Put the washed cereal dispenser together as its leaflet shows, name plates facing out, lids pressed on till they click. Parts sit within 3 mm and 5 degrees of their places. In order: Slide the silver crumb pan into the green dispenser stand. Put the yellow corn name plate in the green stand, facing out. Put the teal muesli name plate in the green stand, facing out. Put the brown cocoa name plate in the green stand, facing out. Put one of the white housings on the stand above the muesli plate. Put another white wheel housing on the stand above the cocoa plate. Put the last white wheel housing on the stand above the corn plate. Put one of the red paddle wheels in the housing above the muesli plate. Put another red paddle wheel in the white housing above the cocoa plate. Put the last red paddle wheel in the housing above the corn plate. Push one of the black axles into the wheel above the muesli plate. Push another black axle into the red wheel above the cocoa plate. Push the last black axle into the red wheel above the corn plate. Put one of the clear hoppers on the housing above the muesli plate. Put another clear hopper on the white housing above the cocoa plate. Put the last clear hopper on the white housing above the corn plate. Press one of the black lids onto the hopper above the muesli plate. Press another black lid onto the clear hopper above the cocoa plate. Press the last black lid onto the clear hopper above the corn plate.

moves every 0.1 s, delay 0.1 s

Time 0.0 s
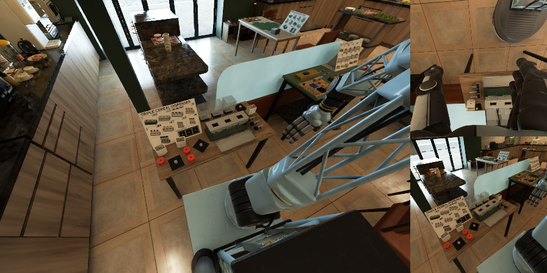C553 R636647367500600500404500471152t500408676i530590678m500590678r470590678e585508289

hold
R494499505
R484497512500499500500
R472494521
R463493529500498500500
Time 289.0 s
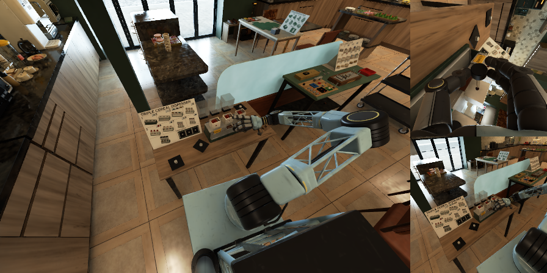C553 R560694415407536496465408486034t500472676i530521677m500528679r470603672e648596331

R496501509500498500500
R496500507501499499500
R498499505503500495500
R498498503504500491500
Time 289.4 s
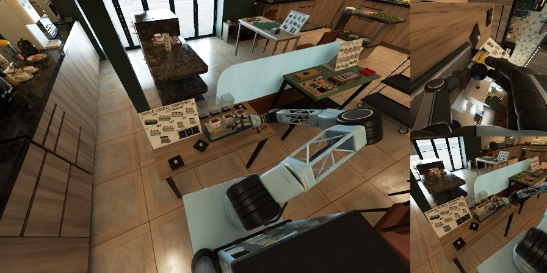C553 R559695418408538494464408484034t500472676i530521677m500528679r470603672e647597334

R497496501506500487500t500505499r500501499
R497496500507500484500
R497495500508500482500t500506498m500491497r500499501
R497496500507500484500i500499499r500496502
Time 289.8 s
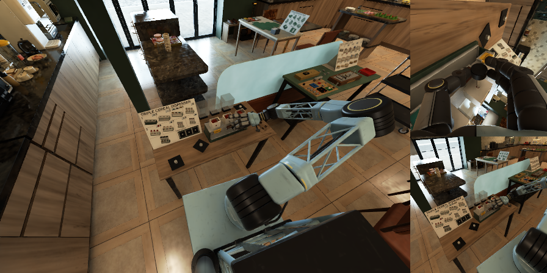C553 R558694419417555498447419476034t500472676i530521677m500528679r470604672e643585334

R499498501502500496500t500507498i500498499m500490497r500494503
R501502501496500508500t500508498i500497499m500489497r500494503
R503504502493500515500t500510497i500496499m500488497r500496502
R502503502493500517500t500509497i500498499m500489497r500497502
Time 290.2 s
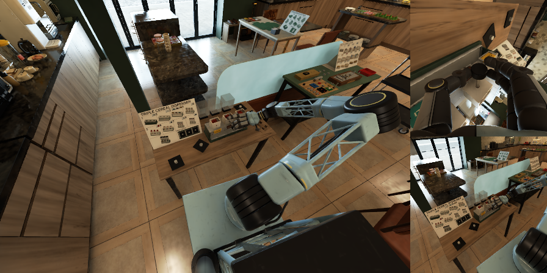C553 R558694419418557498446420476032t500473676i530519676m500528678r470598675e640579334

R501503501493500515500t500509497i500498499r500498501
R501503501495500511500t500508498i500499500r500498501
R499500501500500501500t500506498i500502500m500490497
R498498500504500491500t500505499i500503501
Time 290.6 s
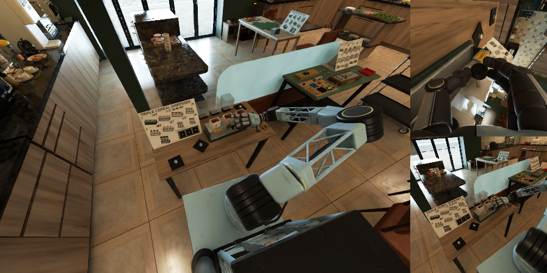C553 R558695420409540494461409483032t500473676i530517676m500528678r470595676e645595335

R497496500506500486500t500504499m500491498e487460500
R497496499507500485500t500503499i500503501m500492498r500502499
R498496499507500484500t500505499i500501501m500491498
R498496499507500484500t500506498r500501499
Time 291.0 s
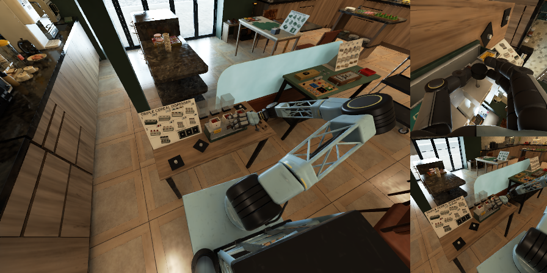C553 R558694420418558499445421475032t500472676i530520677m500528678r470596676e641582335

R497497499507500484500t500508497i500498499m500490497r500499500
R497497499507500484500t500509497i500497499
R497497499507500485500i500497499m500489497
R497497499507500485500t500509498m500488497
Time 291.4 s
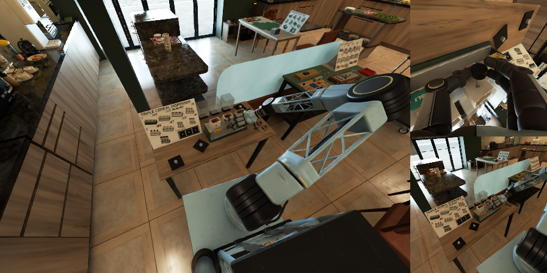C553 R557693420433574505428438468032t500473676i530519676m500528678r470595676e633566335

R497498499507500484500
R496497499506500484500
R495497499506500484500t500507498m500489497
R497498499506500486500t500506498i500501500m500490497
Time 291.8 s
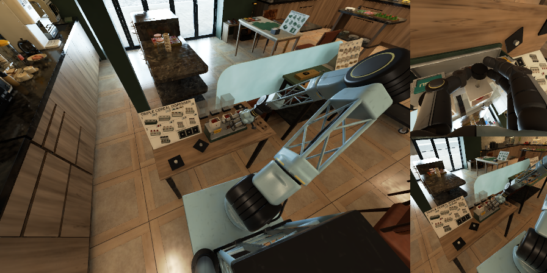C553 R556693420451586513417459463031t500474676i530517676m500528679r470595676e620550336

R499499500502500496500t500505498
R501500501498500505500t500505499i500502501m500491498
hold
R500499501500500500500t500504499i500502501r500501500
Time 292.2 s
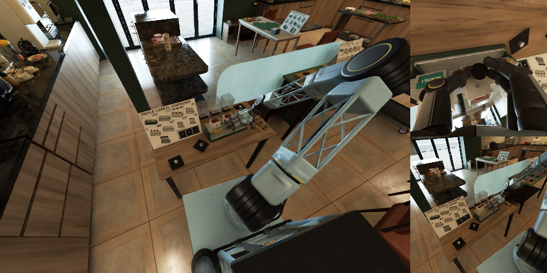C553 R556693420454588515415462462032t500473676i530519677m500528679r470595676e614545337

Rt500502499i500503500m500493498r500505498
Rm500494498r500509496
R501501500i500502500r500510495
Rt500504499m500494498r500508495
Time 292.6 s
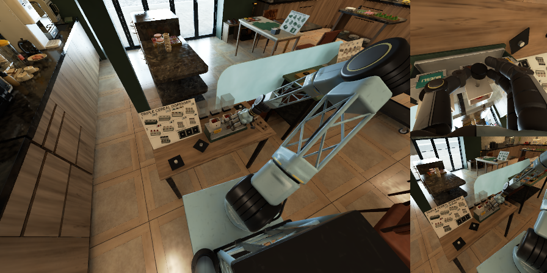C553 R556693420455588515415464462032t500472676i530521677m500527678r470601673e614545337

Rt500506498i500499500m500493498r500503498
Rr500497501
Rr500494503
Ri500499500r500493504
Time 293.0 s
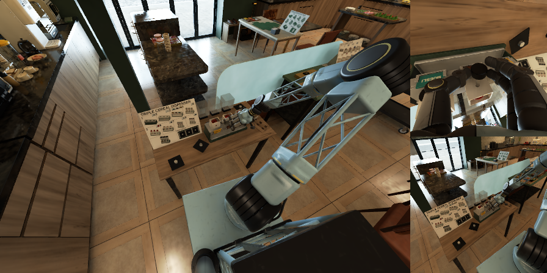C553 R556693420455588515415464462032t500472676i530521677m500527678r470605671e614545337

Rm500492498r500495503
hold
R500499501r500497501
R500499503499500503500
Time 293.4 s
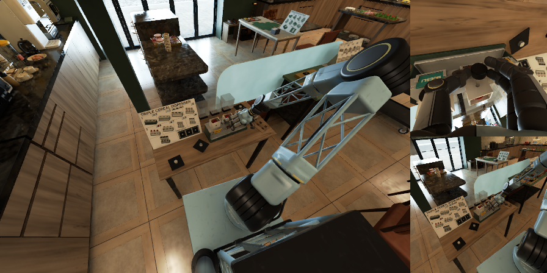C553 R556693420455588515415464462032t500472676i530520677m500527678r470599674e615545337

R500499505498500505500
R499499506500501500500
R496499506502500495500
R495499505500500498500r500501500
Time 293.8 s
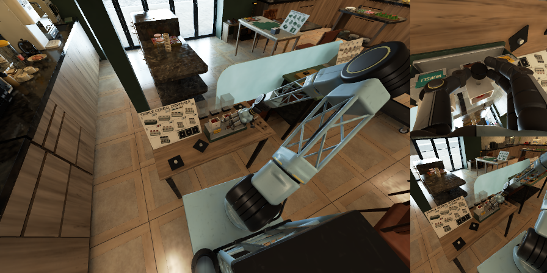C553 R555692422454588515415462463032t500472676i530520677m500527678r470597675e616547338

R499500506498500504500t500505499
R501500506499500503500t500506499
R497499505501500498500t500505499
Rm500493498
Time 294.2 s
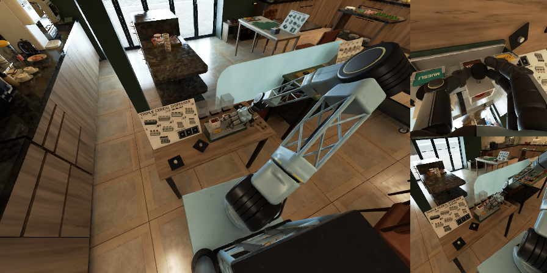C553 R554692424453587514416461463032t500473676i530520677m500527678r470598675e615548340

Rr500501500
Ri500501500r500502499
Rr500503499
R499500500t500504499r500503498
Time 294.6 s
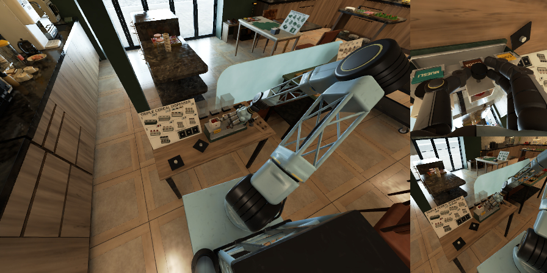C553 R554692425455588515415463463032t500472676i530521677m500528678r470599674e613546340

hold
hold
hold
Rm500495499
Rt500501500m500498500
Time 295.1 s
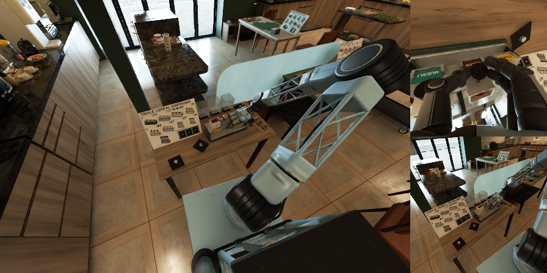C553 R554692425455588515415463463032t500472676i530521677m500528678r470602673e613547341

Rt500499500m500501500
Ri500501500
Rt500499500i500502500m500501500
Rt500497500i500505501m500503500r500506497
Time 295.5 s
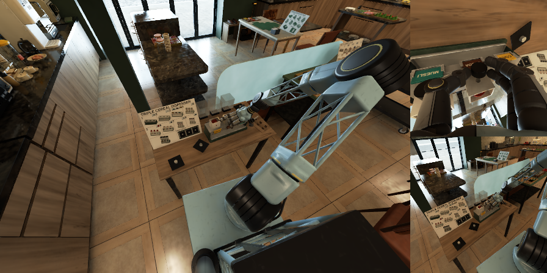C553 R554692425455588515415463463034t500472676i530521677m500528678r470602673e613546340

Rt500494500i500509501m500506500r500513492
Rt500491500i500512501m500508500r500515490
Rm500505500r500514490
Rr500511492
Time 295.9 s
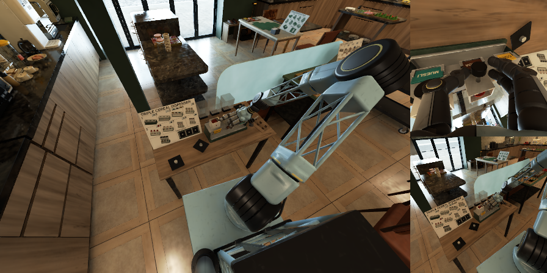C553 R554692425455588515415463463044t500467676i530529678m500534679r470612666e613546340

Rr500507494
Rr500504497
R500498499i500501500
R502492495
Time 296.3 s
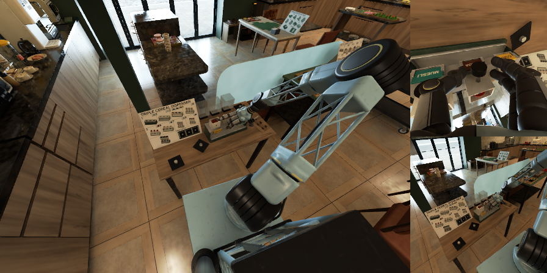C553 R554692425455588515415463463051t500462676i530535678m500536679r470623658e613546340

R504484491
R506479486
R507478483e496480477
R506482486500500500500e496483481
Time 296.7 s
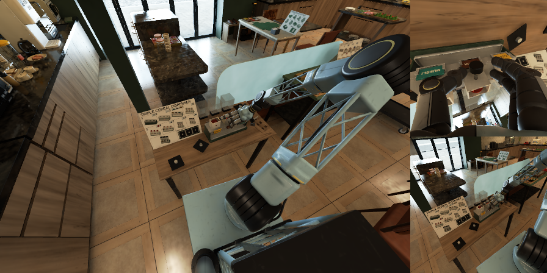C553 R556687421455588515415463463051t500462676i530535678m500536679r470625657e613542335

R504488490
R502494496
hold
hold
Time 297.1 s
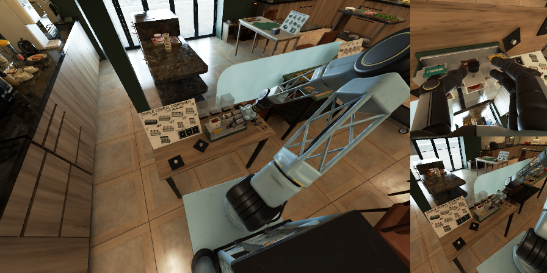C553 R558681417455588515415463463051t500462676i530535678m500536679r470625657e612537329

hold
hold
hold
hold
R498505502503501502500t500502499i500499500m500498499
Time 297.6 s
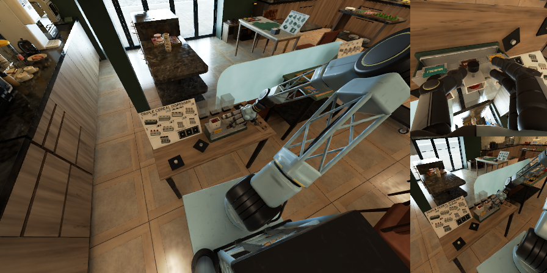C553 R558681417455588515415463463051t500462676i530535678m500536679r470625657e612537329

R496510505506502504500t500505499i500497500m500496499r500499501
R496514507508502505500t500502500i500499500m500498500r500500499
R496516508507502504500t500502500i500498500m500498500r500499500
R495517508505501503500t500499500i500499500m500501500r500501499
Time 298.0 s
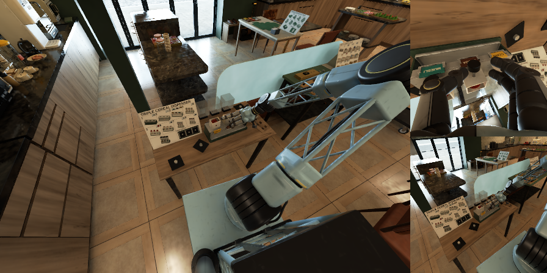C553 R556685419451584523416462462045t500465676i530534678m500533678r470623659e618542328

R495518508i500499500r500503497
R497517507i500501500r500503497
R497514506i500501500r500505496
R497511505r500503497
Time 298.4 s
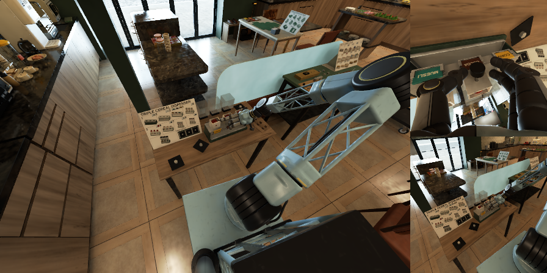C553 R554692423449582526417461461047t500464676i530533678m500534678r470620661e624551332

R498509504m500499500
R499505502r500505496
Rr500505496
hold
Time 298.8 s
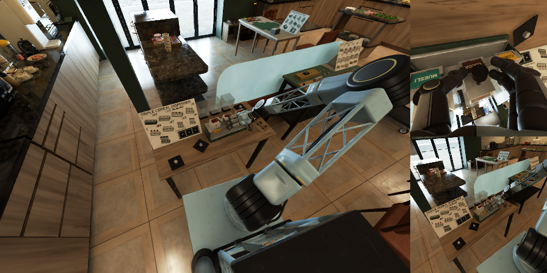C553 R554696424450582526417461461046t500464676i530534678m500533678r470621660e624554335

R500500500t500501500i500498500m500499500r500502498
Rt500505500i500495500m500495500
Rt500508500i500492500m500492500
Rt500505500i500495500m500495500
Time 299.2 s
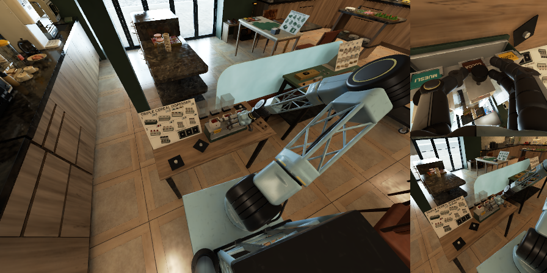C553 R554696424450582526417461461042t500466676i530531678m500531678r470624657e624554335

Rt500505500i500495500m500501500
Rt500502500i500499500m500498500
Rt500507498i500496499m500493498r500495504
Rt500510497i500493498m500488497r500493506
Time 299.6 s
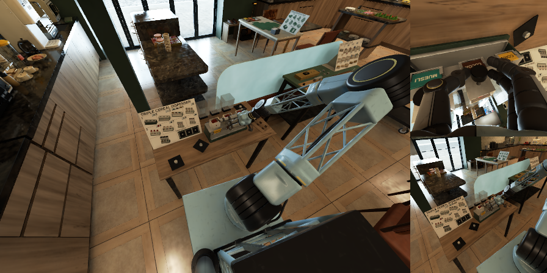C553 R554696424450582526417461461036t500470676i530526678m500530678r470624657e624554335

Rt500512496i500492497m500487496r500493506
Rt500512496i500493498m500486496r500492506
Ri500495499m500485496r500492506
Rt500511497r500492506
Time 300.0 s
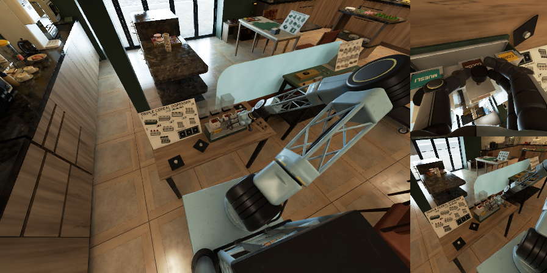C553 R554696424450582526416461461033t500473675i530518675m500529678r470615665e624554335

Rr500492505
Rm500484496r500492505
Rr500493504
Rr500493504
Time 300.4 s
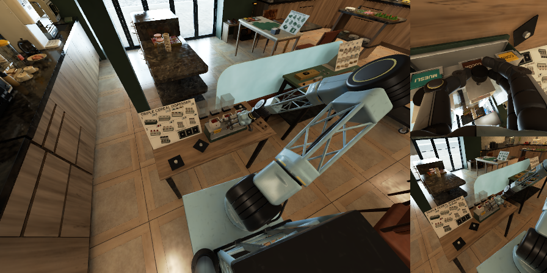C553 R554696424450582526416461461033t500473675i530515675m500530679r470606671e624554335

hold
Rt500511497i500499500m500482495r500495502
hold
Rr500497501
R501498500t500510497m500483495r500496501
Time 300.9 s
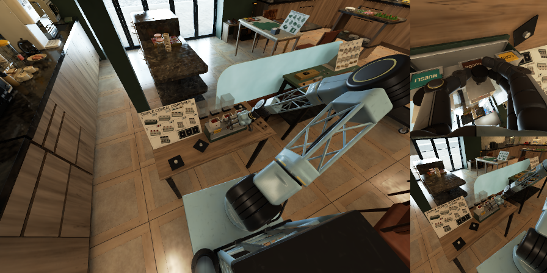C553 R554696424450582526416461461033t500474675i530515675m500530679r470598675e624554335

R501497500
R501497502
R500499503t500509497i500501500
Rt500509498
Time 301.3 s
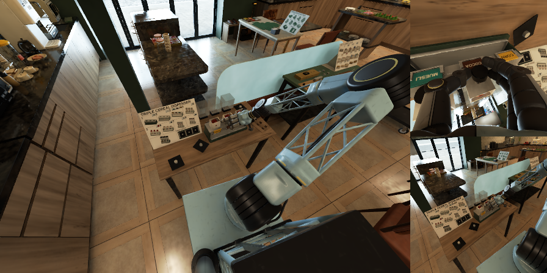C553 R554695425450583526416461461033t500474675i530515675m500530679r470594676e624553335

hold
R500499500
hold
hold
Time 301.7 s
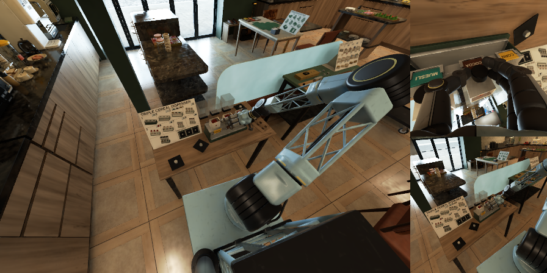C553 R554695425450583526417461461033t500473676i530515675m500530679r470594676e624553335

Rt500509498i500501501m500485496
Rt500508498
hold
R499500500t500507498i500501500m500487497
R498499502501500499500i500502500m500488497
R497498505t500506498
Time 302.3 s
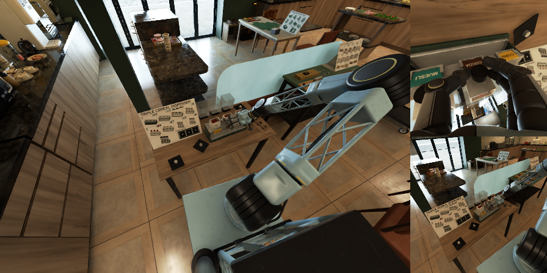C553 R554695425450583526416461461034t500473676i530517676m500530679r470594676e624553336

R497498505m500487496
R498499504499500501500m500486496
R500499503t500508498i500499500
R501499503t500509497m500486496
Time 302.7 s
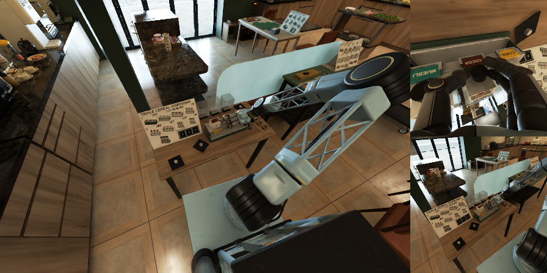C553 R553694427450583526416462461034t500472676i530518676m500529679r470594676e622553337

R499500501i500498500m500485496
R497500500t500510497
R498500500
R501500501t500509498
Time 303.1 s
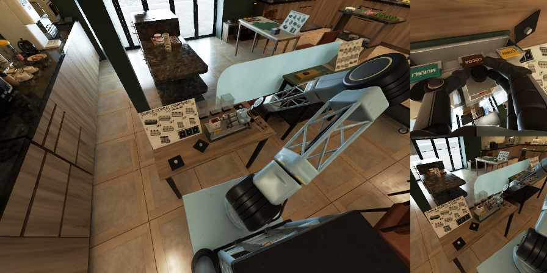C553 R553694427450583525417461461034t500473676i530517676m500529679r470594676e622553337

R500500501
R498500500t500508498i500501500m500486496
R499500500m500487497
R501500501t500507498m500488497
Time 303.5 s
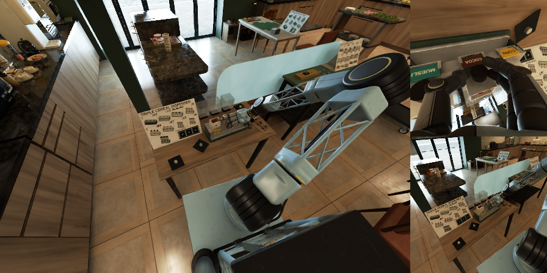C553 R552694428450583525416461461034t500473676i530517676m500529679r470594676e622553338

R501501501i500501500
R498501500t500506498m500487496
R498501501
R499501502m500486496
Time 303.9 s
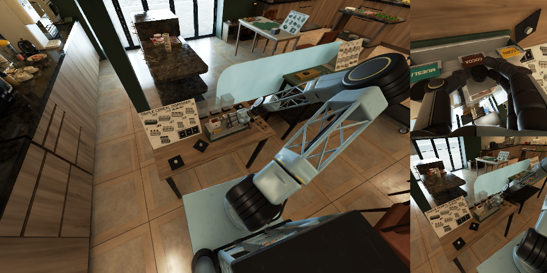C553 R553694428450583526416461461034t500473676i530518676m500530679r470594676e622554338

R500501503t500508498i500499500m500485496
R499501502m500484495
R499501502t500508498
hold
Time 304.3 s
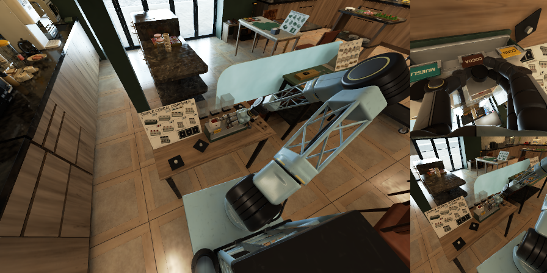C553 R552694428450583525416461461033t500473675i530517676m500530679r470594676e622553338

Rm500485496
Rt500507498m500486496
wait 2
Rt500503499m500493498
Rt500499500m500499500
Ri500501500m500501500
hold
